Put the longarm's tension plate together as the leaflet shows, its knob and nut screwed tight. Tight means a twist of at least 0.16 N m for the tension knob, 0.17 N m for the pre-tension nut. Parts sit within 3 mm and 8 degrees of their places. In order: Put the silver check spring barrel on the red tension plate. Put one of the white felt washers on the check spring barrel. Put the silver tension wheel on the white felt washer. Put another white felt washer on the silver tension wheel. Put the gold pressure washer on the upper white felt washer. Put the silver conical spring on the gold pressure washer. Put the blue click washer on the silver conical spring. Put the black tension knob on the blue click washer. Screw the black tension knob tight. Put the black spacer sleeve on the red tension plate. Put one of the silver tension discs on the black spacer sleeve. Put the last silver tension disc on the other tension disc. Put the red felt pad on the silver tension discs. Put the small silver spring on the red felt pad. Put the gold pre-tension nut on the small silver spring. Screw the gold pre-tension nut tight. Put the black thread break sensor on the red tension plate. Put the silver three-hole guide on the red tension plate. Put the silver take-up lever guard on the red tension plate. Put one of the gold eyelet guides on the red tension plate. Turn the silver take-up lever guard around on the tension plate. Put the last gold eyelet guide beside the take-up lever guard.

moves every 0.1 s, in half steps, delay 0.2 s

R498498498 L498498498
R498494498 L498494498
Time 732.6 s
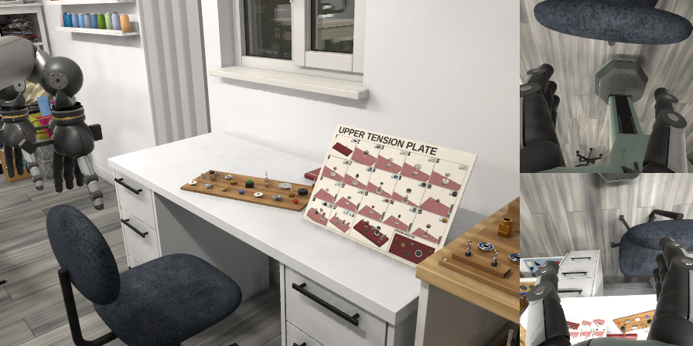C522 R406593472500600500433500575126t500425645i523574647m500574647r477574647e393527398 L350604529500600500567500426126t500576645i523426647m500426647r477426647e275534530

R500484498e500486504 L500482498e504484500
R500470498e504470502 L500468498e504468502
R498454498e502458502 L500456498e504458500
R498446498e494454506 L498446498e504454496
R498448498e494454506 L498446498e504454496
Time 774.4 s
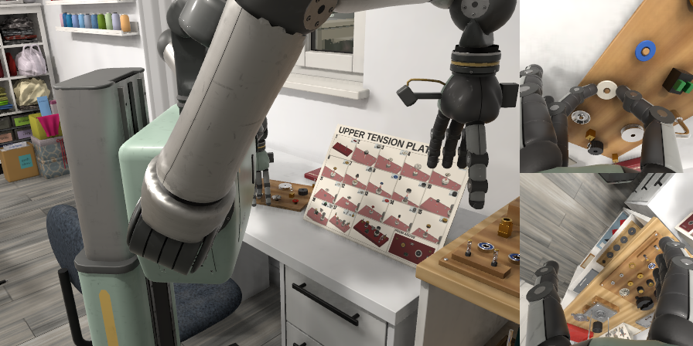C522 R570565408500600500512500599126t500425645i523574647m500574647r477574647e506499368 L493652604500600500489500599023t500522645i523415642m500481647r477419644e442532576

L500468498
L502456500t500494498i500503501m500511496r500502501
L506446502t500495499
L514444506t500505503i500476485m500493504r500477485
L536454513t500502503m500495505r500476484
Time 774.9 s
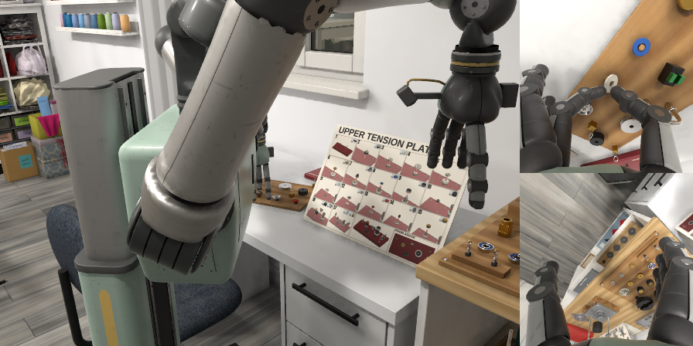C522 R570565408500600500512500599126t500425645i523574647m500574647r477574647e506499368 L494646604500600500489500599003t500514642i523421645m500493643r477421644e441529573

L555466520t500500503i500482487m500497504
L571474526t500497501m500503501
L577480527t500495500m500505500
L583482527t500495500m500506500
L583482525t500495500m500504500
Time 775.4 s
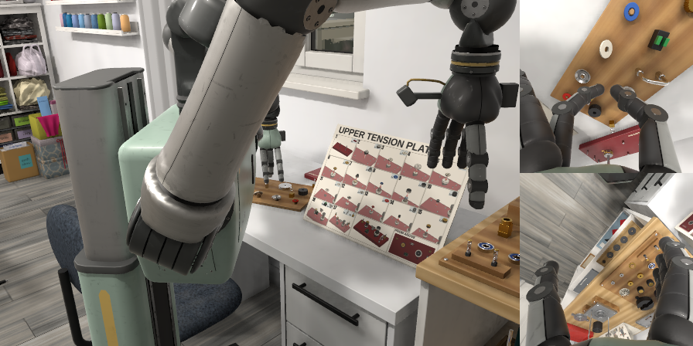C522 R570565408500600500512500599126t500425645i523574647m500574647r477574647e506499369 L506635608500600500489500599006t500514645i523400632m500490647r477399630e449525575

L583480525t500495500
L583480523t500497499m500505498
L581480525t500494497i500499499m500511495r500503503
L579482527t500491496i500502502m500515493r500506505
L579486523t500491496i500505504r500506505
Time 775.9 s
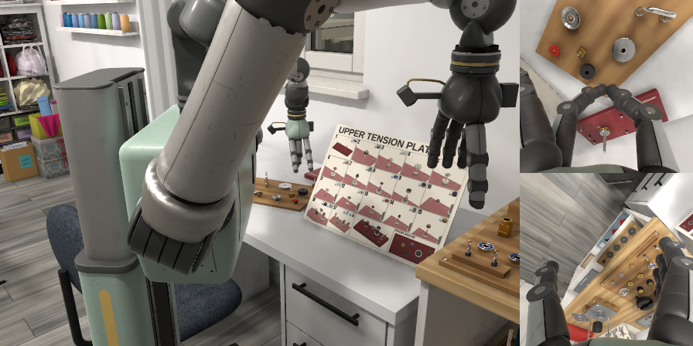C522 R570565408500600500512500599126t500425645i523574647m500574647r477574647e506499368 L529630615500600500489500599000t500509645i523401633m500494647r477398629e467528583

L581490517i500506504m500514493r500506505
L584492511i500506504r500506505
L586494507i500505504r500507505
L588496505i500507504r500507504
L586496505r500507504
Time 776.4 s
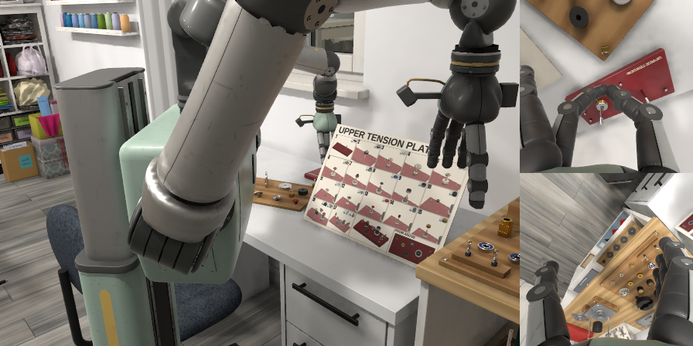C522 R570565408500600500512500599126t500425645i523574647m500574647r477574647e506499368 L552627621500600500489500599000t500508645i523409638m500496647r477405636e488533587

L576498503r500507504
L562504504i500504502r500507504
L538518501i500505502r500507503
L516528499r500505502
L504526498i500504502r500504502
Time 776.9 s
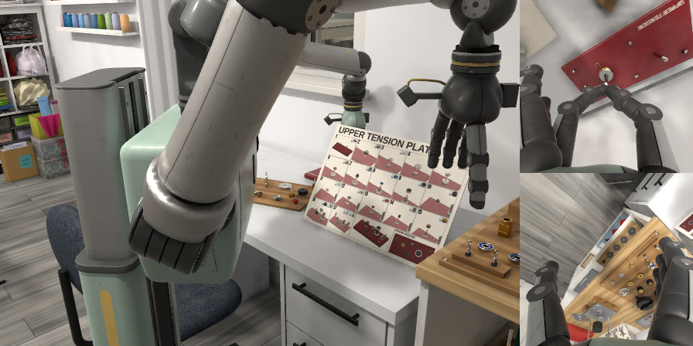C522 R570565408500600500512500599126t500425645i523574647m500574647r477574647e506499368 L574628623499600500488500599000t500508645i523416642m500496647r477416642e511537584

L498516498r500502501
L498508498i500502501
L498500498
Lt500495498i500498499m500510496r500498499
Li500494497r500494497
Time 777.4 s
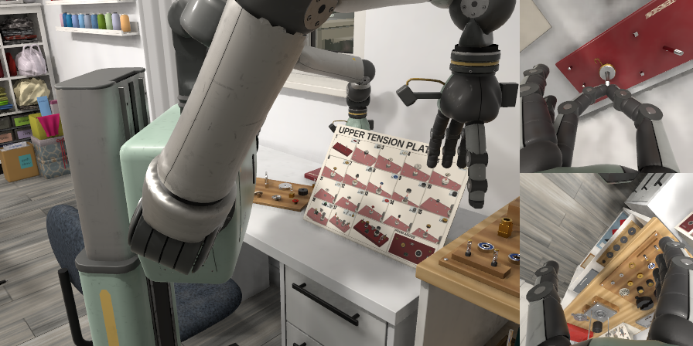C522 R570565408500600500512500599126t500425645i523574647m500574647r477574647e506499368 L576634623500600500489500599000t500508645i523422645m500496647r477422645e513540584

Li500493497m500509496r500493497
Lt500505502i500492496m500499500r500492496
Lt500528507i500489493m500476506r500489493
Lt500547506i500487492m500449505r500487491
Lt500555500i500487491m500441500r500487491
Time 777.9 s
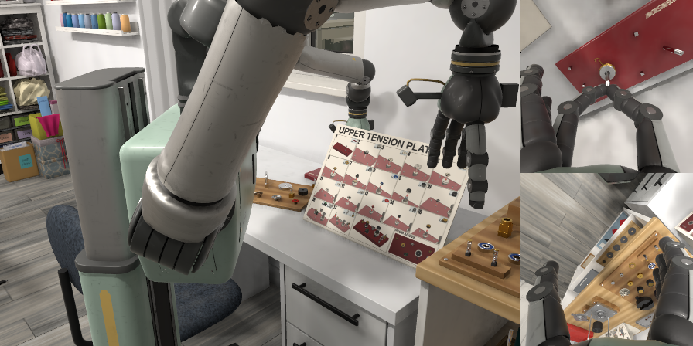C522 R570565408500600500512500599126t500425645i523574647m500574647r477574647e506499368 L576634623500600500489500599000t500509645i523415642m500495647r477415642e513540584

Li500490492m500460496r500491493
Lt500526494i500494495m500474493r500494495
Lt500516494
Lt500511496
hold
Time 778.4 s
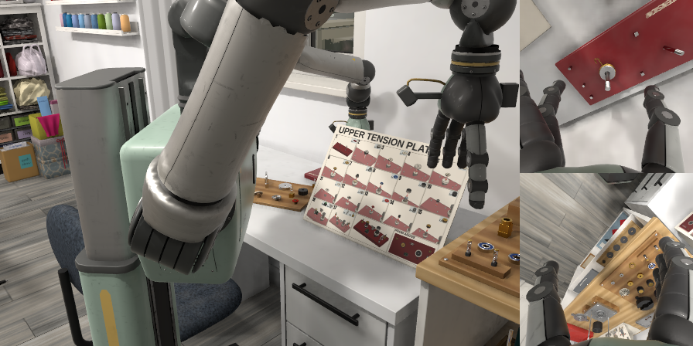C522 R570565408500600500512500599126t500425645i523574647m500574647r477574647e506499368 L576634623500600500489500599115t500566649i523399630m500434649r477400631e513540584

Le508492492
Lt500501500e512480486
Lt500499500e513474482
Lt500498500m500501500e513476482
L496492498t500495500m500505500
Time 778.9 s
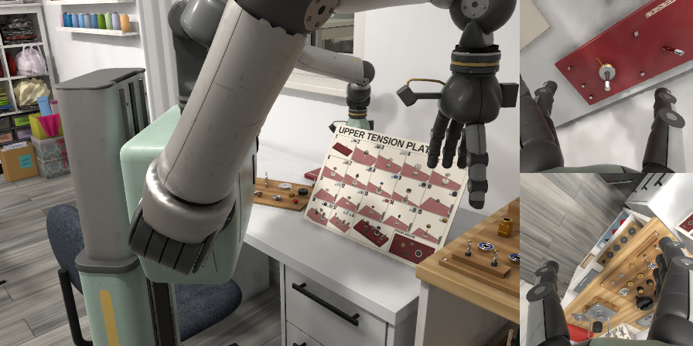C522 R570565408500600500512500599126t500425645i523574647m500574647r477574647e506500368 L576634623500600500489500599126t500577645i523397629m500426647r477398629e514538583

L496484498t500492500m500508500
L490476500t500490500m500509500
L482472501t500490499m500510499
L460478503t500492499m500510499
L438490506t500493500m500510500
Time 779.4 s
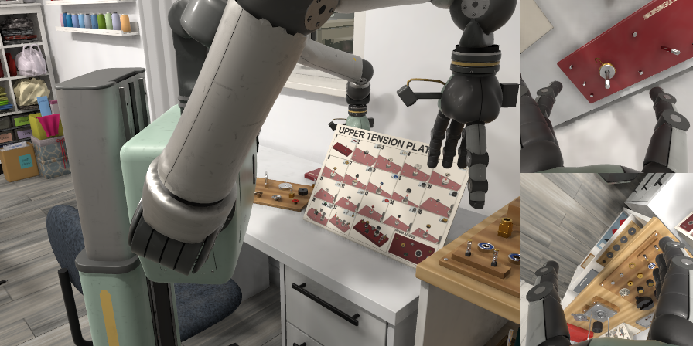C522 R570565408500600500512500599126t500425645i523574647m500574647r477574647e506499368 L576631623500600500489500599116t500568646i523397629m500435647r477398629e514533580

L420498509t500494499m500510500e438484512
L412502509t500493500m500511501
L406500509t500493500m500512497
L406498509t500492500m500512492
L406496509t500492500m500511488
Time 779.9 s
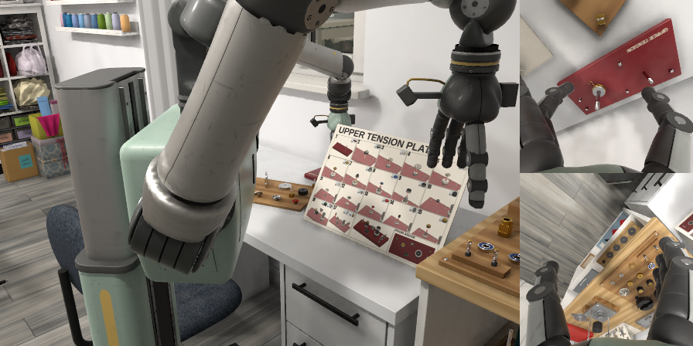C522 R570565408500600500512500599126t500425645i523574647m500574647r477574647e506499368 L559629625501600500489500599089t500557645i523397629m500451647r477398629e499528583

L404496511t500491498m500510487
L406498511t500491494m500503493
L408498511t500491491m500503496
L410496509t500491489m500503499
L410496507t500491488
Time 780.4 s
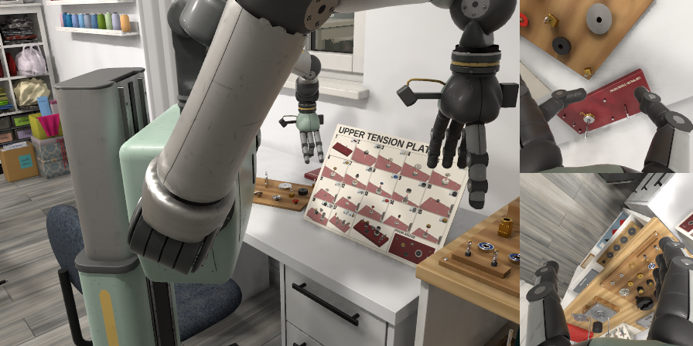C522 R570565408500600500512500599126t500425645i523574647m500574647r477574647e506499368 L534629628501600500489500599059t500545643i523397629m500468632r477398629e480524582

L408496507t500492493m500500499
L408496507t500500501i500501501m500504498r500501501
L408498507t500503502i500500499m500501500r500499500
L408500505t500500499
L410500503t500496497i500499499
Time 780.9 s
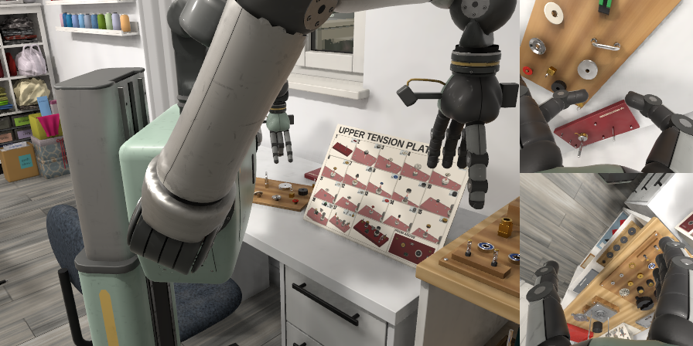C522 R570565408500600500512500599126t500425645i523574647m500574647r477574647e506499368 L509629631501600500489500599044t500533630i523398629m500471630r477398629e465520577

L408500501t500499499i500498498m500502499
L408504501t500501500m500500499
L408506501t500498500m500499500
L410506503t500499500m500502500r500500499e481494485
L410502505t500497499i500499499m500506498r500502502e506482486
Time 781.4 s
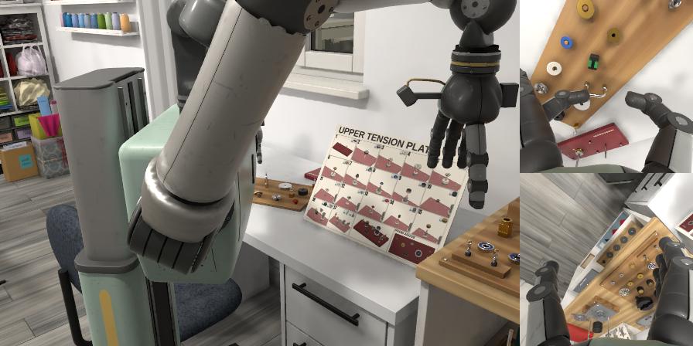C522 R570565408500600500512500599126t500425645i523574647m500574647r477574647e506499368 L485630633500600500489500599043t500533630i523401632m500473630r477398630e454518571

L414502505t500496499i500503502m500509497r500505504e538470489
L420502503t500499499i500496496m500497501r500496496e538476493
L420502501i500497498r500496496e512492498
L412504501m500494502e492504500
L408506501i500496497e486510502
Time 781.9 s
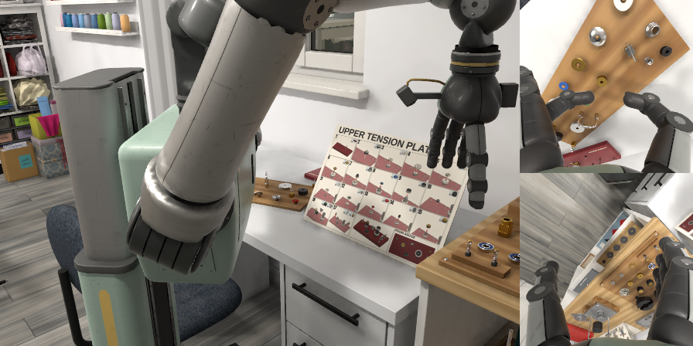C522 R570565408500600500512500599126t500425645i523574647m500574647r477574647e506500368 L462631634500600500489500599035t500530629i523405635m500478629r477402633e457513568

L412508501i500496496e482514505
L426514501
L446530498i500497497
L470540497
L486542498
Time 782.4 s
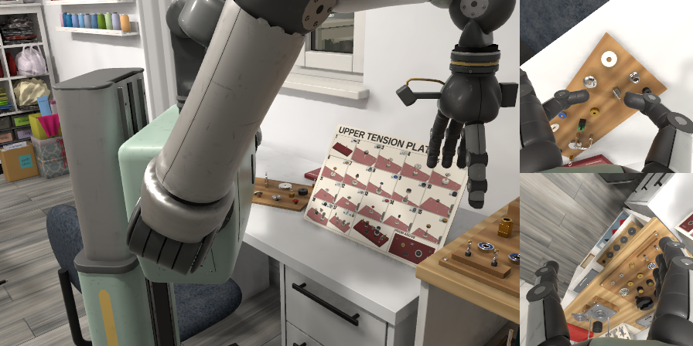C522 R570565408500600500512500599126t500425645i523574647m500574647r477574647e506500368 L439634635500600500489500599041t500531628i523401632m500472630r477398629e453516569

L496536500
L500528498
L500516498i500496496
L500506498
hold
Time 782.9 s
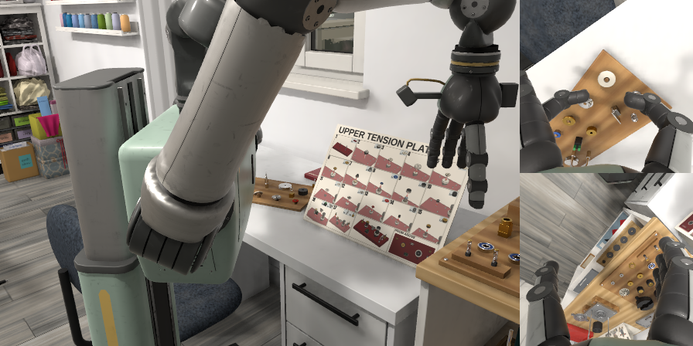C522 R570565408500600500512500599126t500425645i523574647m500574647r477574647e506500368 L435644635500600500489500599041t500531628i523400632m500472630r477398629e450522573

hold
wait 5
L498500500
L498506500
L500512498
L500518496
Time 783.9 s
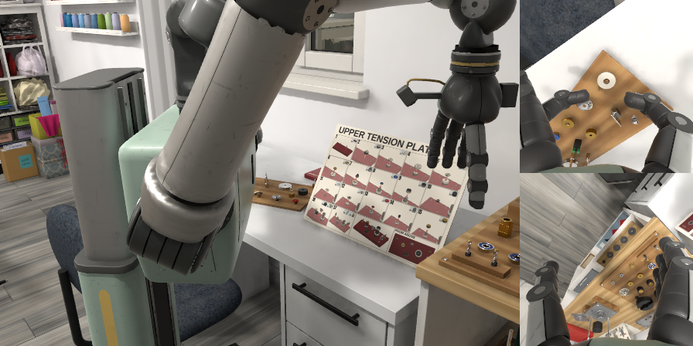C522 R570565408500600500512500599126t500425645i523574647m500574647r477574647e506500368 L435645635500600500489500599041t500531628i523400632m500472630r477398629e450523573

L500524498
L500528498
L498524500
L498518500
L498512498
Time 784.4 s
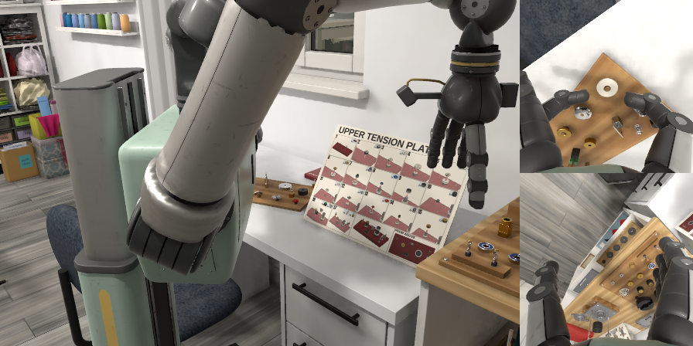C522 R570565408500600500512500599126t500425645i523574647m500574647r477574647e506500368 L435652635500600500489500599041t500531628i523400632m500472630r477398629e449526575

L498508498
L500504498
hold
hold
hold
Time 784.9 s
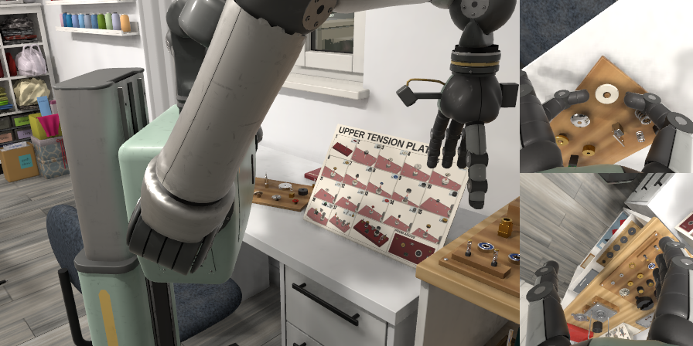C522 R570565408500600500512500599126t500425645i523574647m500574647r477574647e506500368 L435655635500600500489500599041t500531628i523400632m500472630r477398629e448529577

Lt500496500i500497497m500503500
Lt500492500m500507500
Lt500489500m500510500
Lt500499500i500497498m500502499r500500501
L498500498t500498499i500500499m500504498r500504503
Lt500502500i500497497m500502500r500499500
Lt500498500m500504501r500499499
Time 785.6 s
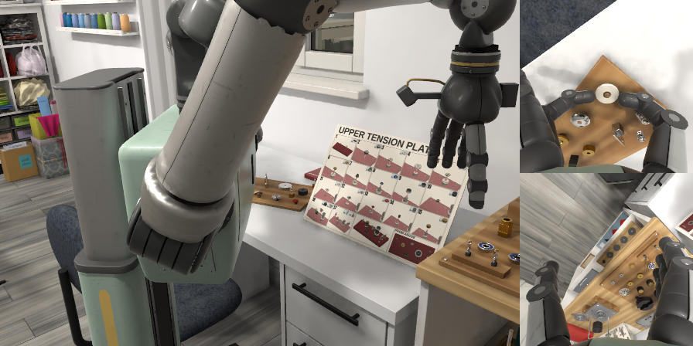C522 R570565408500600500512500599126t500425645i523574647m500574647r477574647e506500368 L435655635500600500489500599027t500524629i523400631m500479630r477398629e448529577

Lt500496500
Lt500495500
Lt500499499m500502499
Lt500498499i500505504m500505498r500504503
Li500506505r500506505
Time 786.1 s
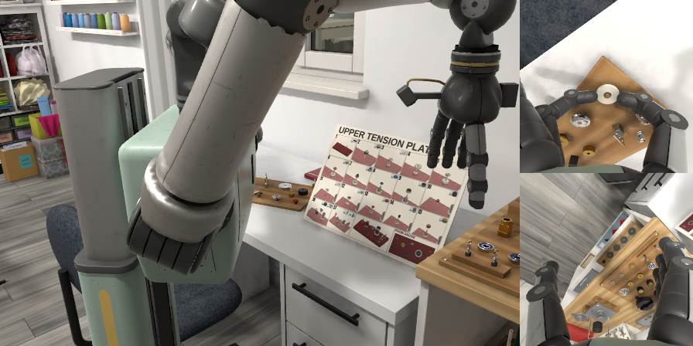C522 R570565408500600500512500599126t500425645i523574647m500574647r477574647e506500368 L435655635500600500489500599023t500522629i523397629m500482631r477398629e448529577

Lt500497499i500506505m500506498r500506505
Li500506505r500506505
Li500506505r500506505
Li500507505r500507504
Li500507504r500507504
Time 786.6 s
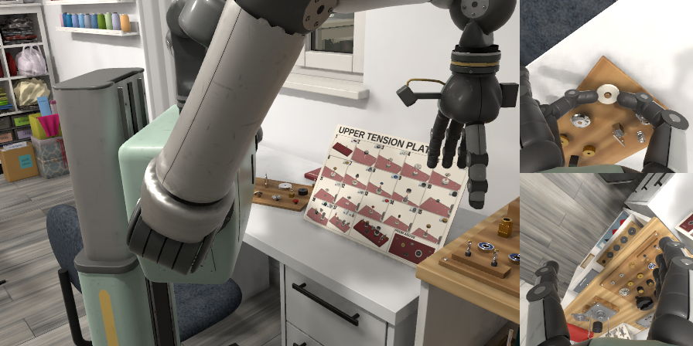C522 R570565408500600500512500599126t500425645i523574647m500574647r477574647e506500368 L435655635500600500489500599022t500522629i523405635m500483630r477405635e448529577

Lr500507504
Li500505503r500505503
Li500505503r500505503
hold
hold
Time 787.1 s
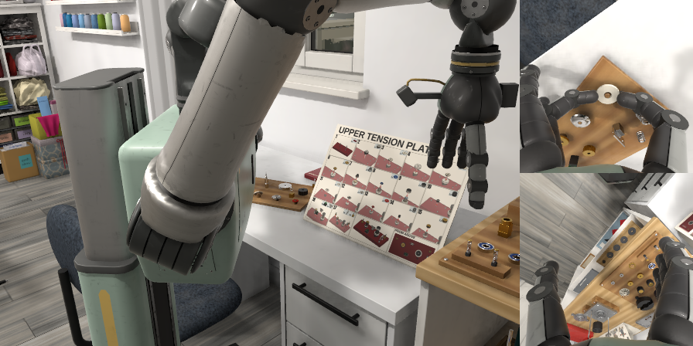C522 R570565408500600500512500599126t500425645i523574647m500574647r477574647e506500368 L435655635500600500489500599022t500522629i523414641m500483630r477415641e448529577

hold
hold
L498496500
L498494500
L498492500
L498488500
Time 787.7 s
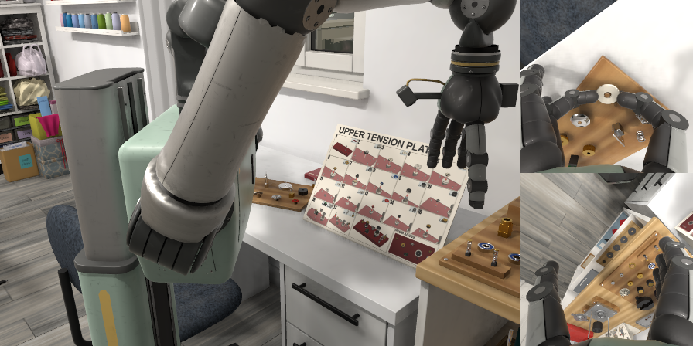C522 R570565408500600500512500599126t500425645i523574647m500574647r477574647e506500368 L435655635500600500489500599022t500522629i523417643m500483631r477417643e448529577

L498484500
L498484498
L498486496
L498488498
L498490500
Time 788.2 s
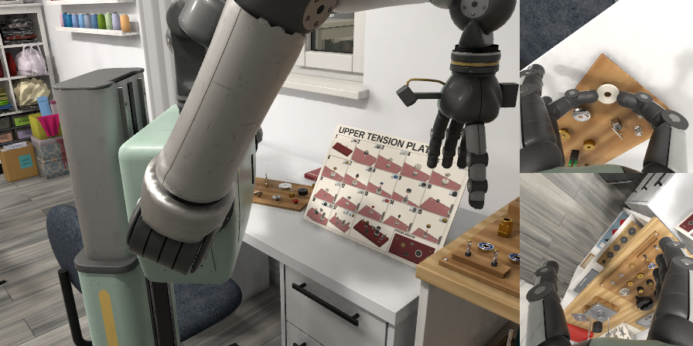C522 R570565408500600500512500599126t500425645i523574647m500574647r477574647e506500368 L435652635500600500489500599022t500522629i523417643m500483631r477417643e449527576

hold
hold
L500498498
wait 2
L498490498
L498482498
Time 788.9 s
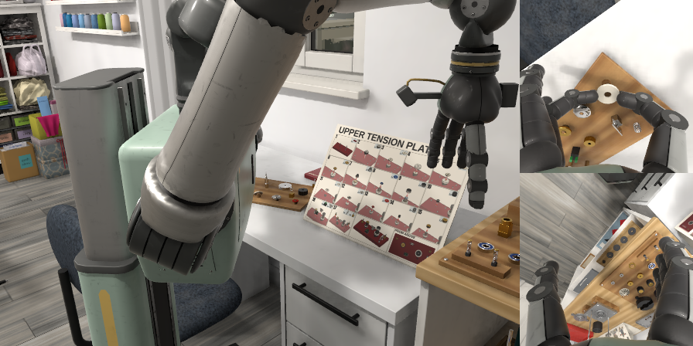C522 R570565408500600500512500599126t500425645i523574647m500574647r477574647e506500368 L435650635500600500489500599022t500522629i523417643m500483631r477417643e449526575

L498470498
L498460498
L504448498
L516446495
L536454493
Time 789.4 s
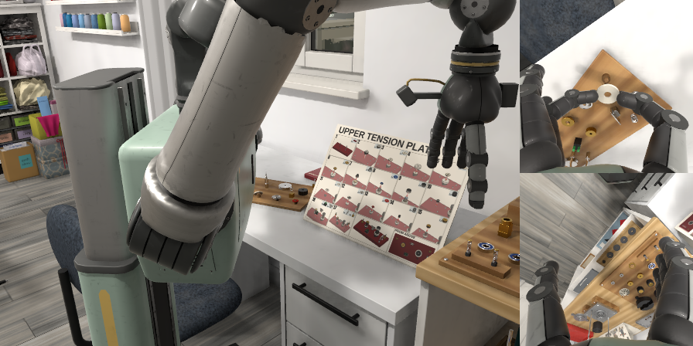C522 R570565408500600500512500599126t500425645i523574647m500574647r477574647e506500368 L435643635500600500489500599022t500522629i523417643m500483631r477417643e450522573

L558468492
L576482489
L586490489
L588492491
L586492491
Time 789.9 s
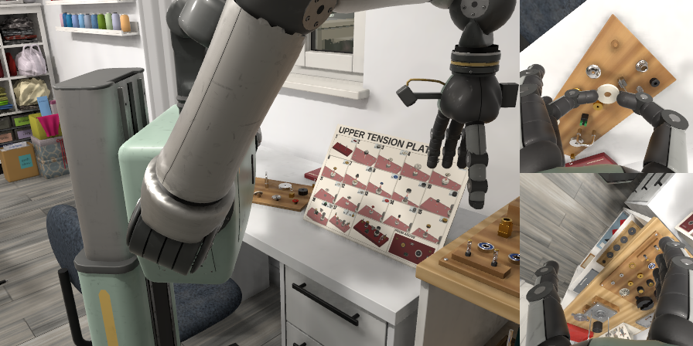C522 R570565408500600500512500599126t500425645i523574647m500574647r477574647e506500368 L450634633500600500489500599022t500522629i523417643m500483631r477417643e456514568

L586492493
L584494493
L584494491
L584492491
L586492493
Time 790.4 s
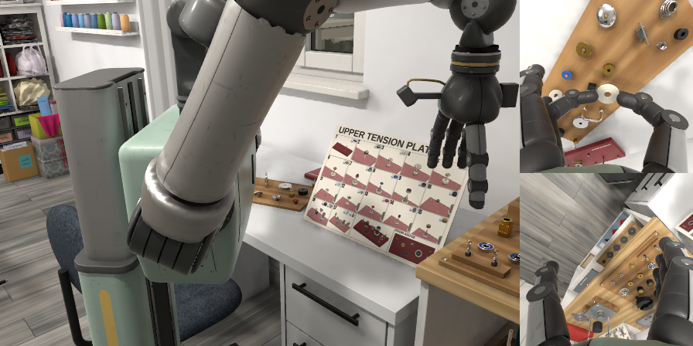C522 R570565408500600500512500599126t500425645i523574647m500574647r477574647e506500368 L474632631500600500489500599022t500522629i523417643m500483631r477417643e463511568

L586494493
L584496493
L584496493
L586496493
L586494491
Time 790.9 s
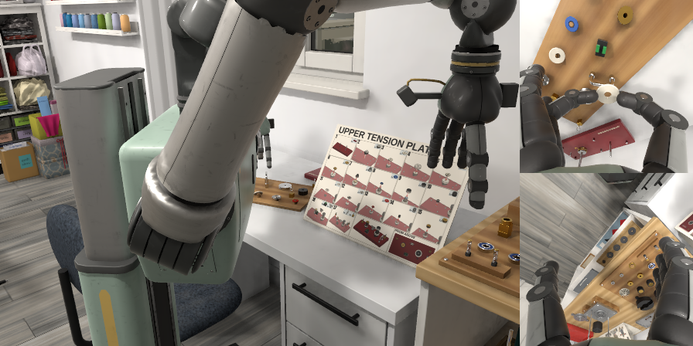C522 R570565408500600500512500599126t500425645i523574647m500574647r477574647e506499368 L497631629500600500489500599022t500522629i523417643m500483631r477417643e471511570

L584494491
L584492491
L584492491
L586492491
L584494491
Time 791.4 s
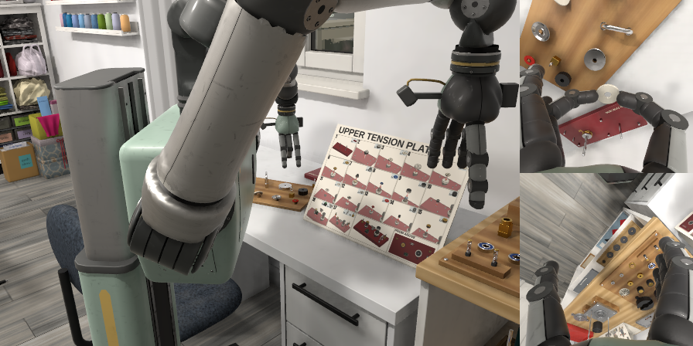C522 R570565408500600500512500599126t500425645i523574647m500574647r477574647e506499368 L521630627500600500489500599022t500522629i523417643m500483631r477417643e481513573

L584496493
L584496493
L584496491
L586496489
L588496489
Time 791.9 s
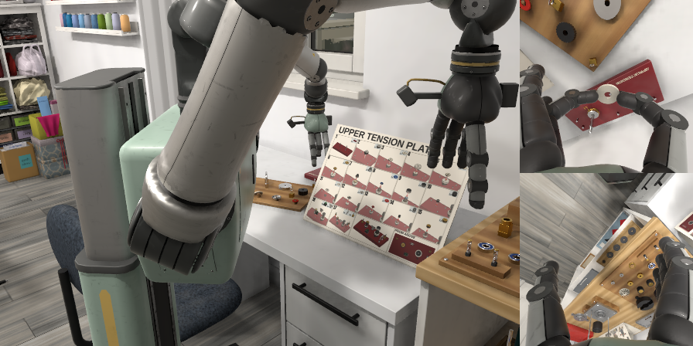C522 R570565408500600500512500599126t500425645i523574647m500574647r477574647e506499368 L545629626500600500488500599022t500522629i523417643m500483631r477417643e494517575

L586496489
L582496491
L570500492
L558506494500500498500
L536516497
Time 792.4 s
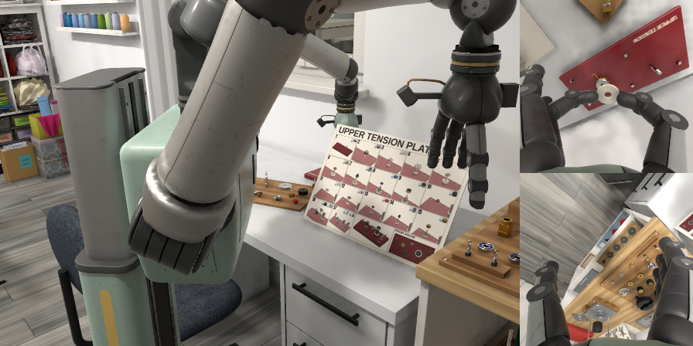C522 R570565408500600500512500599126t500425645i523574647m500574647r477574647e506499368 L568629623500600500489500599022t500522629i523417643m500483631r477417643e510523575

L516526497
L504526500
L500518500e512510502
L498508500
hold
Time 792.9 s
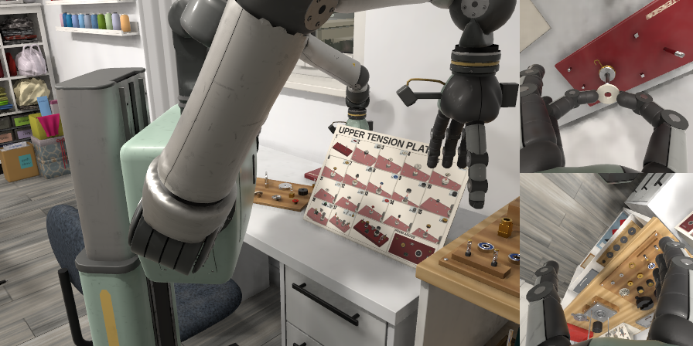C522 R570565408500600500512500599126t500425645i523574647m500574647r477574647e506499368 L576635623500600500488500599021t500522629i523417643m500483631r477417643e518529576

L498498498
hold
hold
L500498496
hold
L500502498
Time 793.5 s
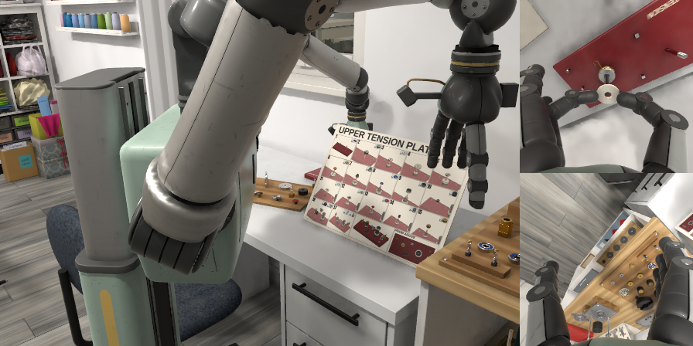C522 R570565408500600500512500599126t500425645i523574647m500574647r477574647e506499368 L576636623500600500488500599021t500522629i523417643m500483631r477417643e519529576

L498506498
L498510498
L500512498
L498518498
L498522498
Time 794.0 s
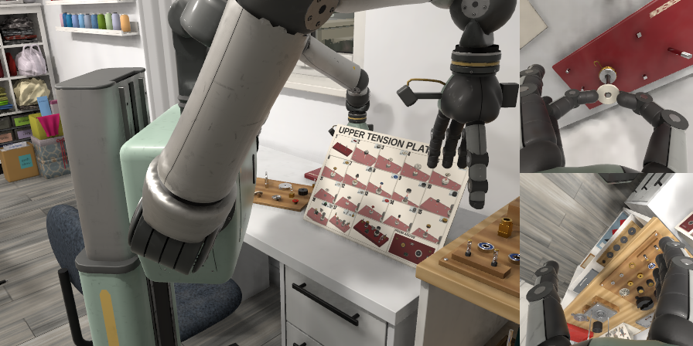C522 R570565408500600500512500599126t500425645i523574647m500574647r477574647e506499368 L576638622501600500489500599021t500522629i523417643m500483631r477417643e519531576

L498522498
L496522498
L496522498
L496522498
L496518498
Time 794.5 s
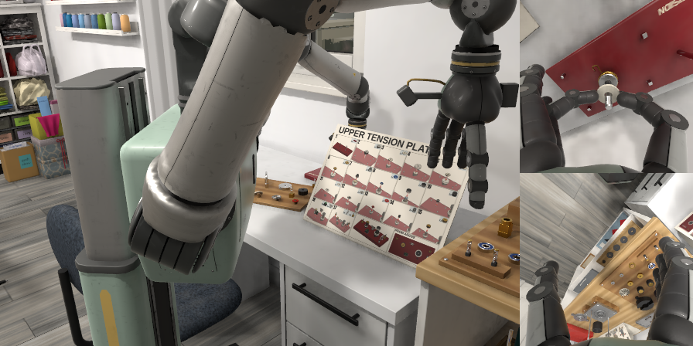C522 R570565408500600500512500599126t500425645i523574647m500574647r477574647e506499368 L576644623500600500489500599021t500522629i523417643m500483631r477417643e520533578

L498516498
L498512498
L498508498
L498504498
L498502498
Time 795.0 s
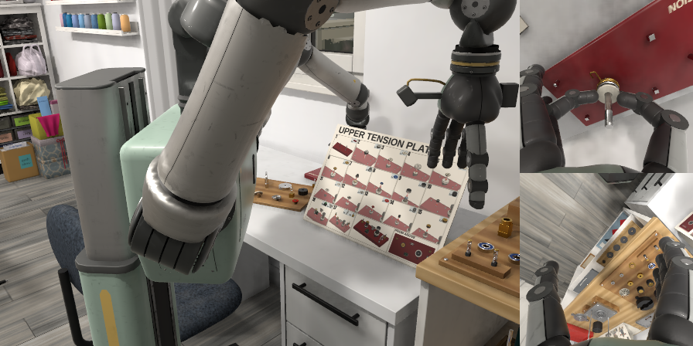C522 R570565408500600500512500599126t500425645i523574647m500574647r477574647e506499368 L576649623500600500488500599021t500522629i523417643m500483631r477417643e521537579

hold
L498498498
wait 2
Lt500498499m500503499
Lt500499500m500501500
Lt500501500m500499500
hold
Lt500502500m500498500
